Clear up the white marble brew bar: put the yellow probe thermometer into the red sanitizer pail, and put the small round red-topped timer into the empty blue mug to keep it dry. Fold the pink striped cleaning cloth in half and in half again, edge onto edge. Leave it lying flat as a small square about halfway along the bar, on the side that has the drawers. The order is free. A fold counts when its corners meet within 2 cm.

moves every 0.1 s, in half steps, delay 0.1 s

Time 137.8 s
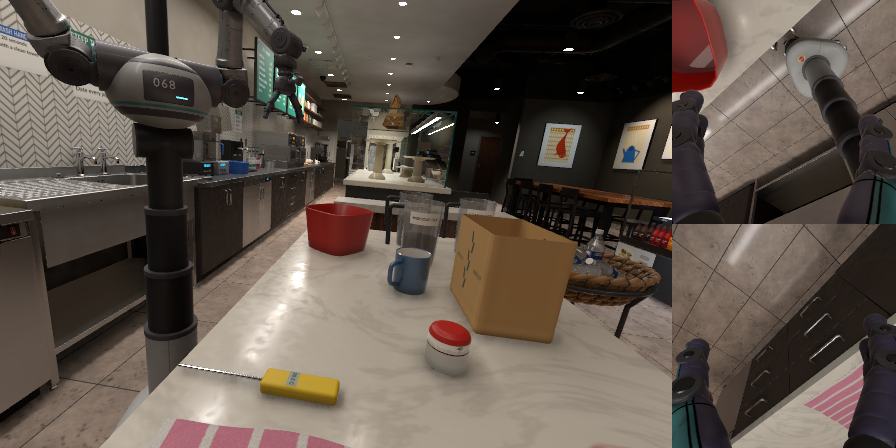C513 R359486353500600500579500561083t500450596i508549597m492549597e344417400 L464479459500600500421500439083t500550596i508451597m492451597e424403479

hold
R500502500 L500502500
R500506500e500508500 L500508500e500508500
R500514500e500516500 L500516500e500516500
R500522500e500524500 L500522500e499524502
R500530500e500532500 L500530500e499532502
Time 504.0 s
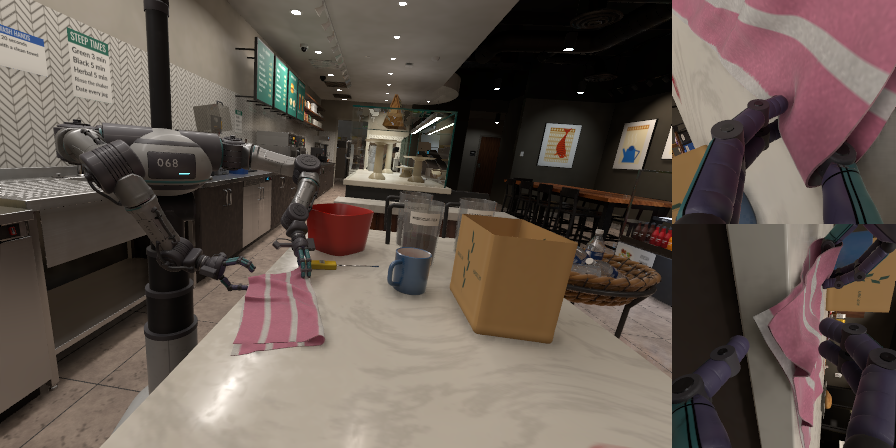C513 R453575422596528502528404500040t500474596i508525597m492525597e391514406 L487571425527564428477577560000t500503598i508497598m492498597e477515503

R516492502
R512488501i500499500m500499500
R504484501t500505500i500496500m500496500
R500482500t500501500i500499500m500498500
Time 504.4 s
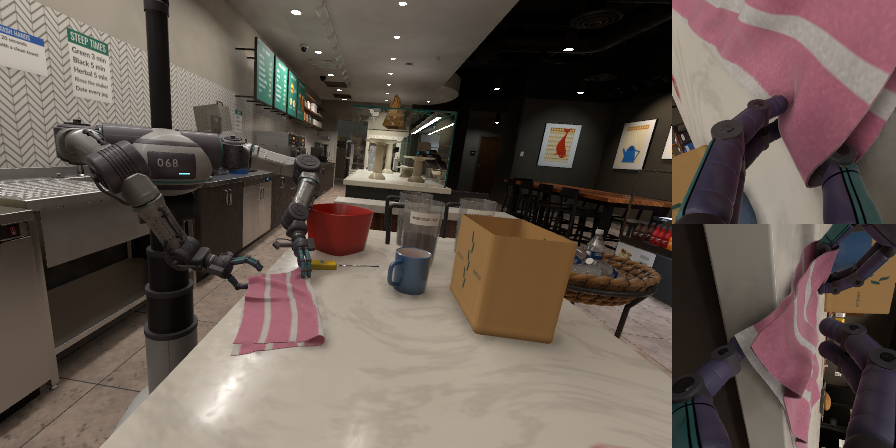C513 R457574422596527501527404500039t500475596i508525597m492525597e392513407 L487571425527564428477577560000t500503598i508497598m492498597e477515503

R500482500t500503500i500498500m500497500
R500482500i500499500
R503484500500500503500t500503500i500498500m500497500
R504486498501500506500t500508498i500494499m500494499
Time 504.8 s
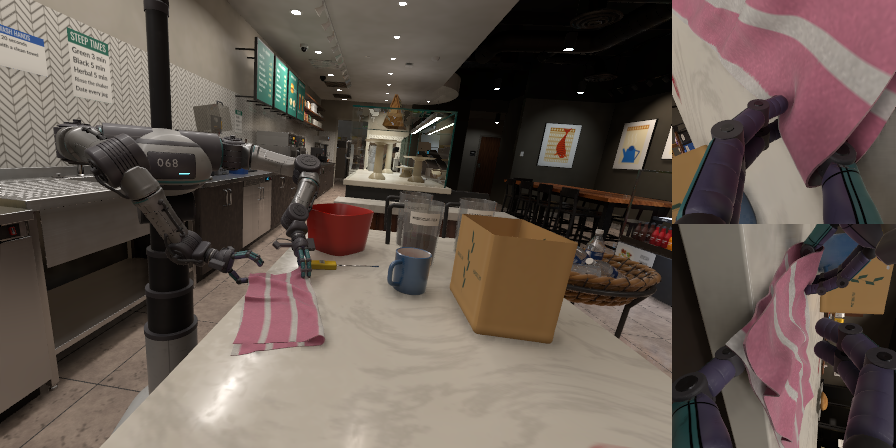C513 R457570422596528501528404500033t500478596i508522597m492522597e392510407 L487571425527564428477577560000t500503598i508497598m492498597e477515503

R507490498500500510500t500502500i500497500m500498500
R510494497499500512500t500504499i500497499m500497499
R511498498500500510500t500499501i500499501m500500501e500492500
R510498497501500508500m500499500e496500495
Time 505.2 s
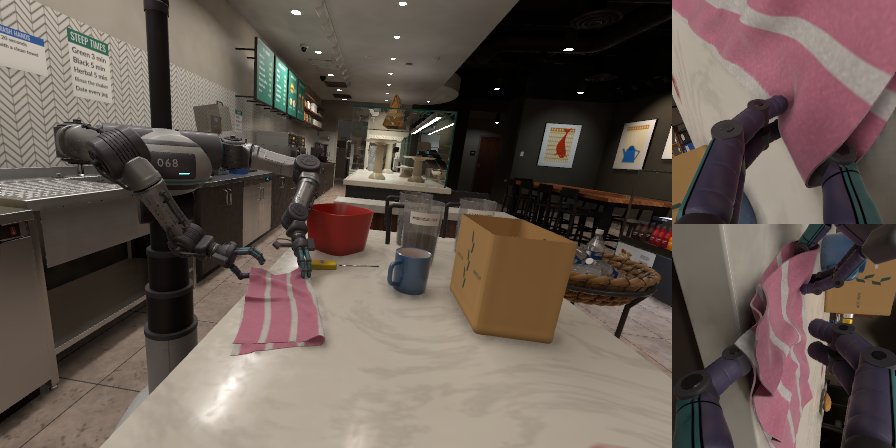C513 R459568422594534501534406500025t500482595i508519596m492518596e393506407 L487571425527564428477577560000t500503598i508497598m492498597e477515503

Rm500500501e495500494
hold
hold
hold
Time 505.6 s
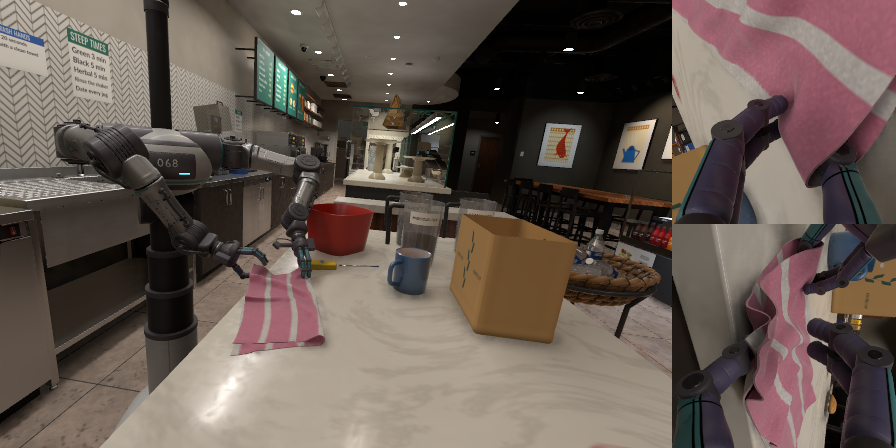C513 R460568422593537501537407500026t500481596i508518597m492518597e392506406 L487571425527564428477577560000t500503598i508497598m492498597e477515503

R497500500
Rt500501500i500499500m500498500
R494502501i500498500
R493502502t500502500i500497500
R492502501t500504499i500496499m500496499
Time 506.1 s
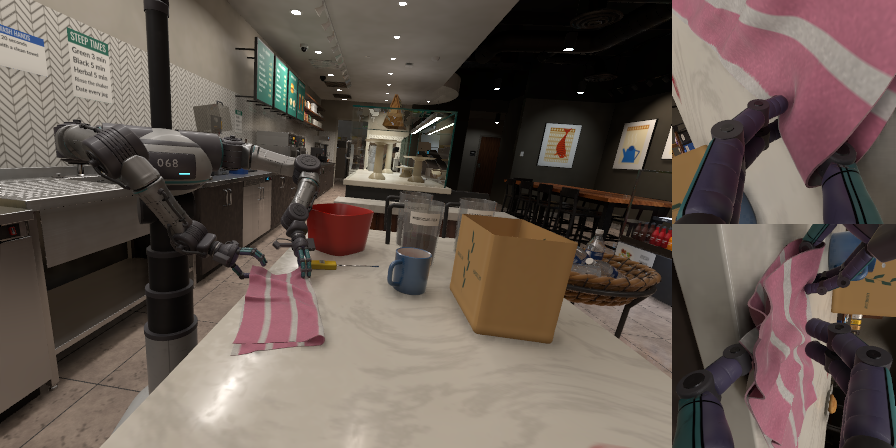C513 R459569422593537501537407500023t500482596i508517597m492517597e392507406 L487571425527564428477577560000t500503598i508497598m492498597e477515503

R492500501t500502500i500498500m500498500
R493502502t500503499i500497499m500496499
R493502502t500501500i500499500m500499500
R493502502
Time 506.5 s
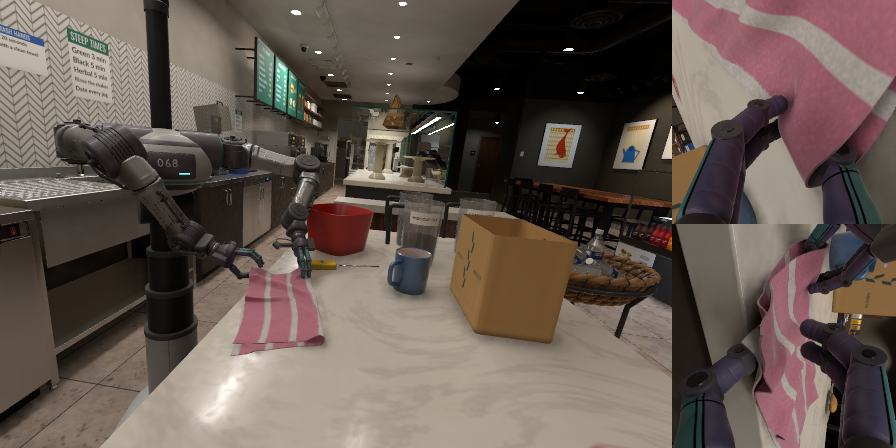C513 R458569422593537501537407500017t500485596i508514597m492513597e392507406 L487571425527564428477577560000t500503598i508497598m492498597e477515503

R494500501
hold
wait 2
R500500500499500502500m500499500
R500502500499500504500t500504499i500496499m500496499
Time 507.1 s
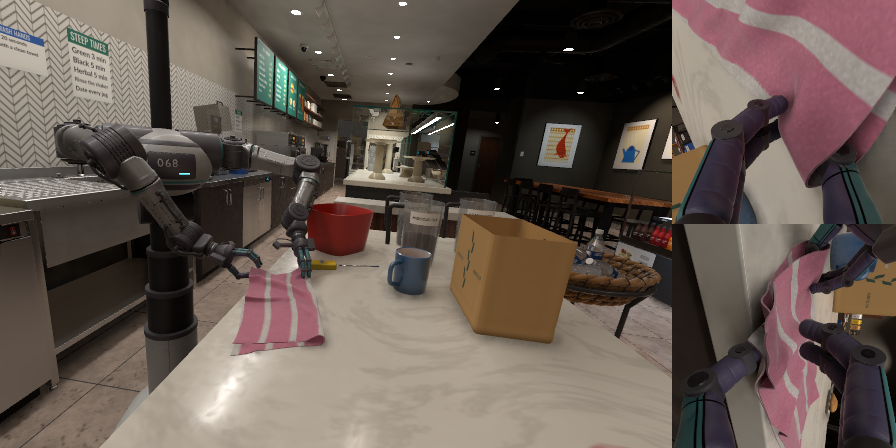C513 R457569422593537501537407500017t500485596i508514597m492514597e392506406 L487571425527564428477577560000t500503598i508497598m492498597e477515503

R500504500499500504500t500501500i500499500m500498500
R500504500501500506500t500504500i500496500m500495500
R498504499501500506500t500503500i500496500m500496500
R497504500501500506500t500504500m500495500
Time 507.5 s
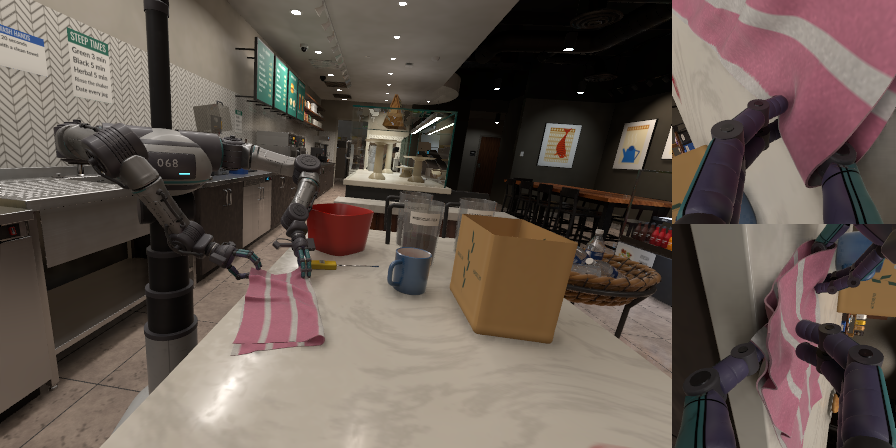C513 R457570422591541501541409500012t500488596i508511597m492510597e392506406 L487571425527564428477577560000t500503598i508497598m492498597e477515503

R497504500499500504500t500504500i500495500m500495500
R499502502499500504500i500496500m500495500
Rt500504500i500496500m500495500
Rt500504500i500495500m500495500
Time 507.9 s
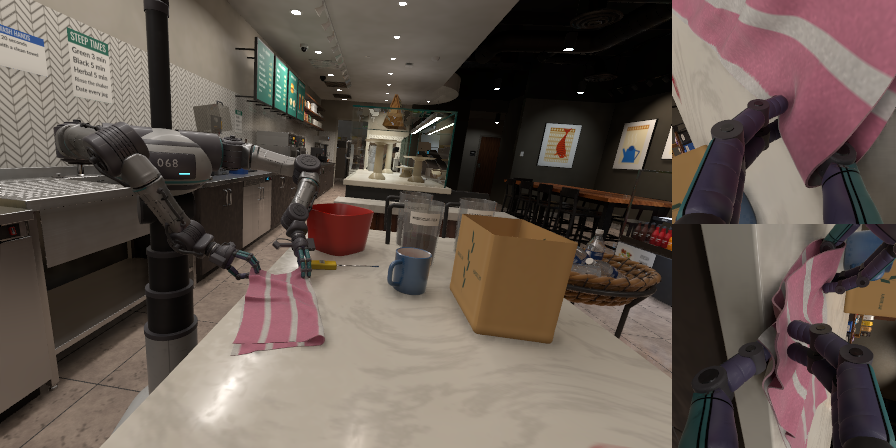C513 R457571422590544501544410500002t500492596i508506597m492505597e392505407 L487571425527564428477577560000t500503598i508497598m492498597e477515503

Rt500504500m500495500
Rt500505500i500495500m500494499
Ri500494500m500494499
Rt500506499i500493499
Rt500507497i500494497m500492497
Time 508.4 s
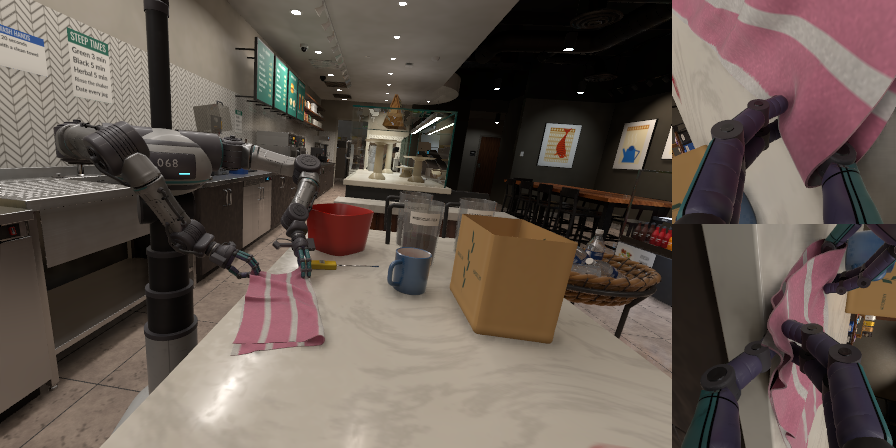C513 R457571422590544501544410500000t500493597i508504598m492503599e392505407 L487571425527564428477577560000t500503598i508497598m492498597e477515503

Rt500514493i500489494m500487494
R498498499t500520488i500484491m500482490 L500498500
R500490497503502500500t500520488i500484491 L500492500
R501480498507504500500 L500484500498502499500
R501470498510504503500 L501476498497502498500
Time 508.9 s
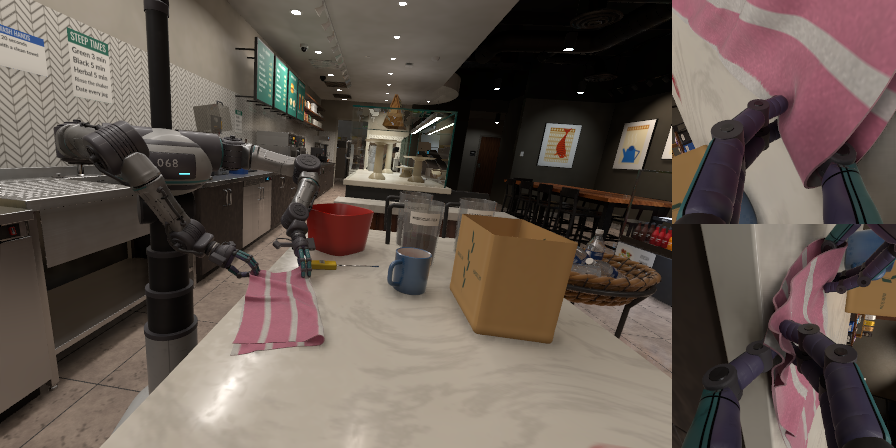C513 R457570422590544501544410498000t500494597i508502598m492502598e392503406 L487570424527564428477577560000t500503598i508497598m492498597e477514503

R501464498513506502500 L501470498496502499500
R501462496513508502500 L501470498496502499500
R501460496513508502500 L501468498496502499500
R502460497513506502500 L501468498496502499500
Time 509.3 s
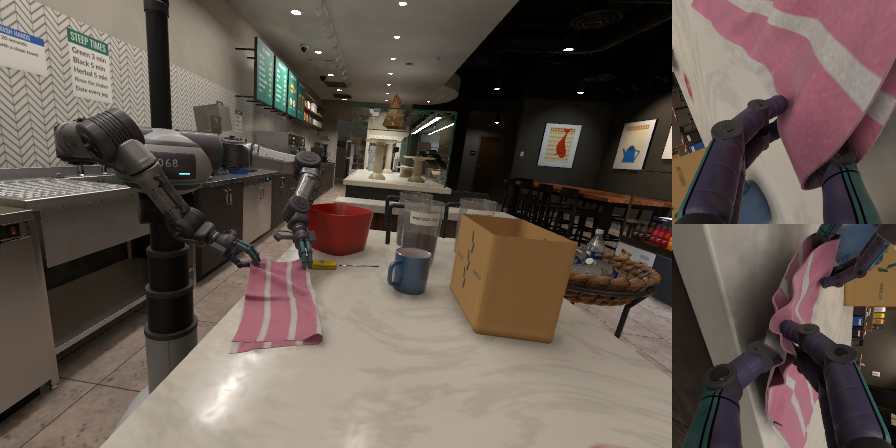C513 R457562421589545501545412488000t500494597i508502598m492502598e390497405 L487564424527562426479579558000t500503598i508497598m492498597e477511505

R502460497514506501500 L501468498497502498500
R502462494514508501500 L501470498497502498500
R501462496513508502500 L501470498496502499500
R501466496510506503500 L501472498496502499500
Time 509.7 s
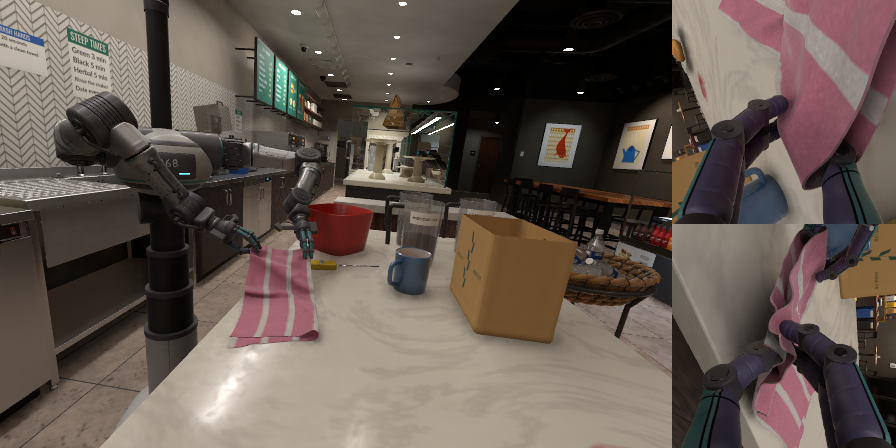C513 R458555420589546501545414478000t500494597i508502598m492501598e388492404 L487558424527560424481580556000t500503598i508497598m492498597e477509506

R501474498509504501500 L501478498
R501486498 L500488500498500499500
R500496500 L500496500
hold
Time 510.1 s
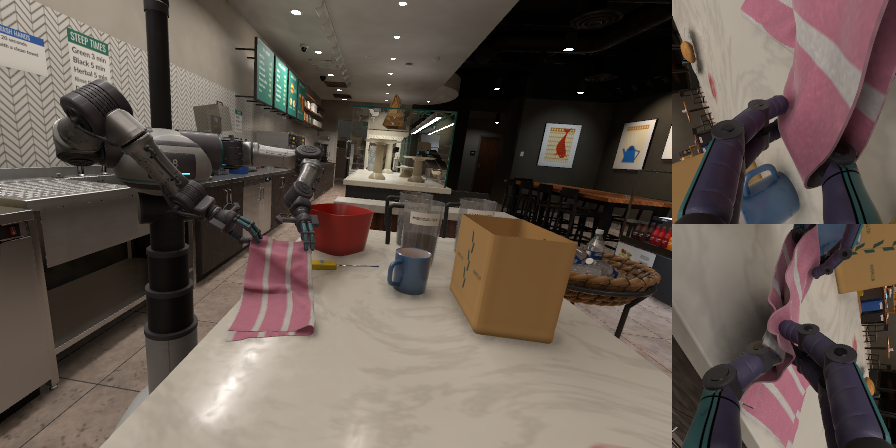C513 R458550420588547501546416471000t500494597i508502598m492501598e387488404 L488553423526558423482582555000t500503598i508497598m492498597e477507508

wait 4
R500500497
hold
hold
hold
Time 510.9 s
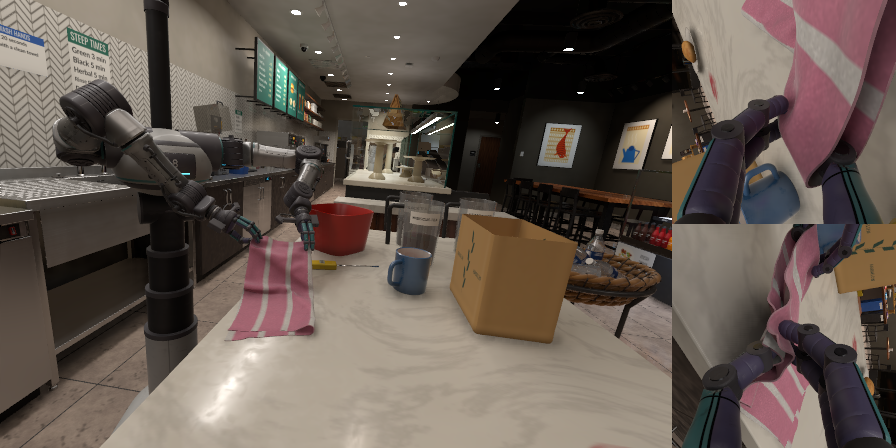C513 R458550420588547501546416471000t500494597i508502598m492501598e387488404 L488554423526558423482582555000t500503598i508497598m492498597e477507508

R500482500506502502500 L500482500
R500462497510504503500 L500464500498500499500
R499442494512504504500 L499448502496500499500
R500432493515504506500 L499438502494500498500
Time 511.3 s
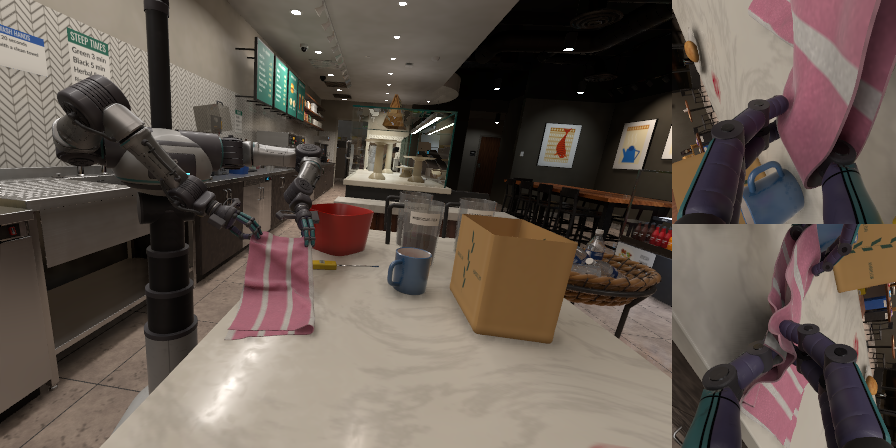C513 R458545419587549502546418466000t500494597i508502598m492501598e384482404 L488549423527557422482582554000t500503598i508497598m492498597e477504509

R503428492515506506500 L499432502494500498500
R502428494516506505500 L499432502496500499500e495482516
R501428496516504505500 L500432503496500499500e495486516
R501428496514504505500 L499432504497500498500
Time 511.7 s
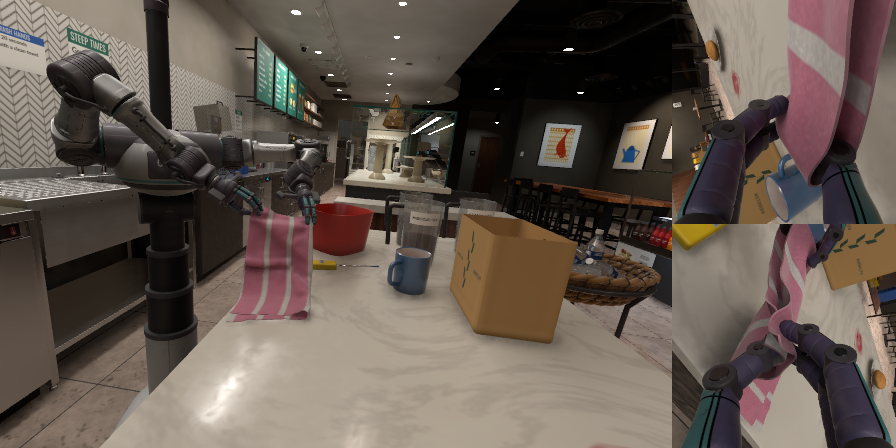C513 R458530418585552504548425455000t500494597i508502598m492501598e378471407 L488535424527554420483584551000t500502598i508498598m492498597e476500513

R500428500510502503500 L499432504497500498500
R499430504509500501500 L498432506i500514492
R499430504509500501500 L498432506497500500500
R498432503509500501500 L497430508496500499500
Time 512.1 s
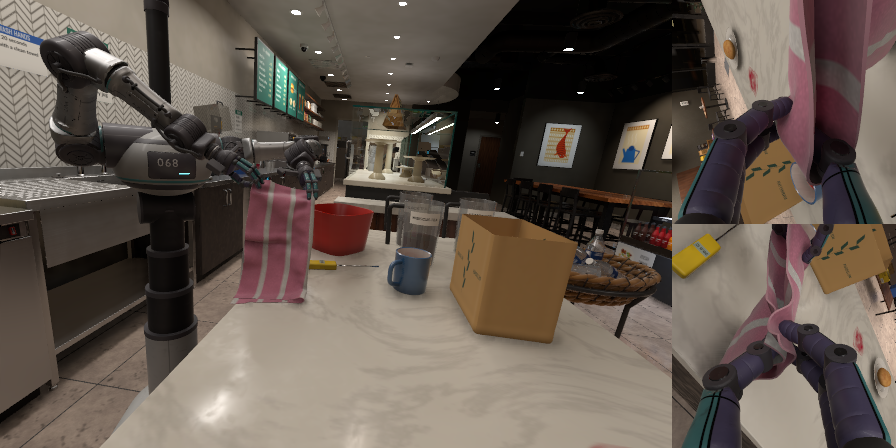C513 R458516418584553507549429450000t500494597i508502598m492501598e375465411 L488522425528552419484586549000t500502598i508500597m492499597e475497515

R498432506509500501500 L499432509
R498432506509500501500 L498434506498500499500
R499442504506500502500 L498442506498500499500
R498456503504500501500 L499456504
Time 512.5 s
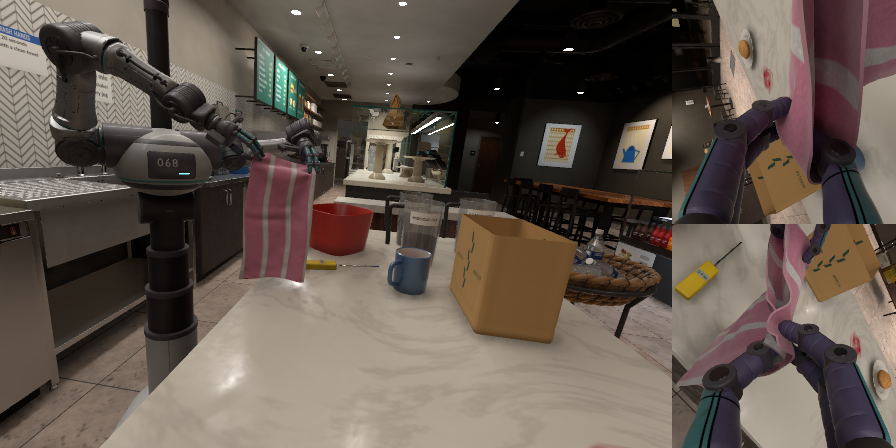C513 R458500419583554511550434445000t500494597i508502597m492501598e370457417 L487506426528550418484587547000t500502598i508500597m492499597e474492517

R499476502 L500474503
hold
R500498500
hold
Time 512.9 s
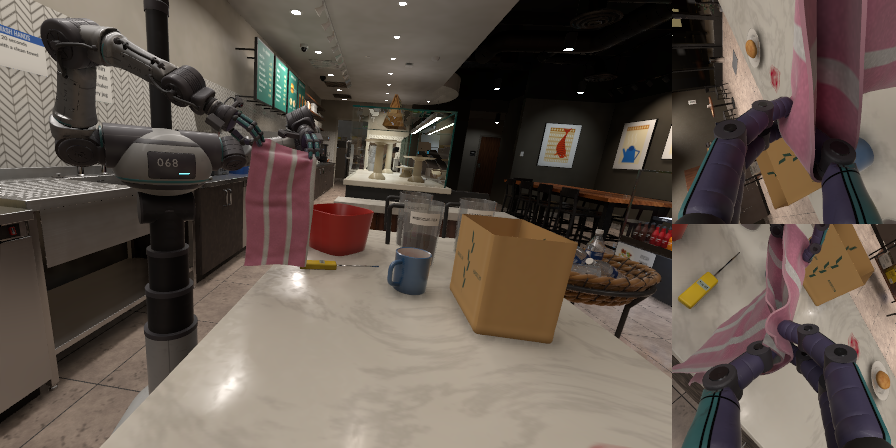C513 R458496419583554512550434444000t500494597i508502597m492501598e369456418 L487501427528549418484587547000t500502598i508500597m492499597e473491517

hold
hold
hold
hold
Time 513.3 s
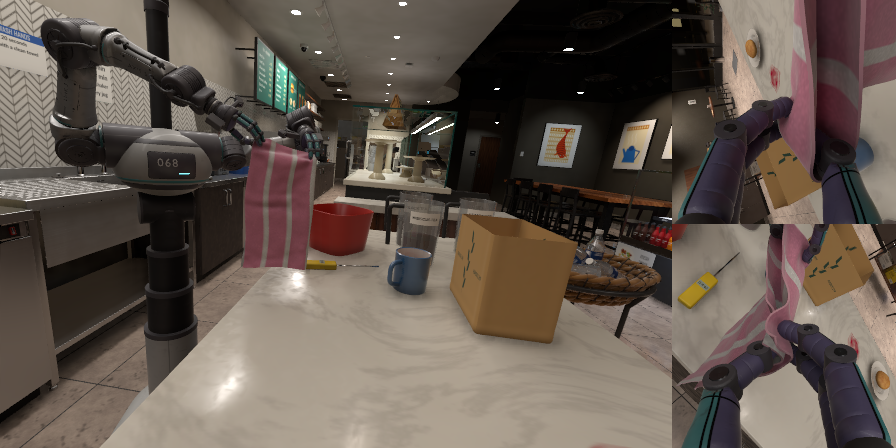C513 R458496419583554512550434444000t500494597i508502597m492501598e369456418 L487501427528549418484587547000t500502598i508500597m492499597e473491517

hold
hold
hold
hold
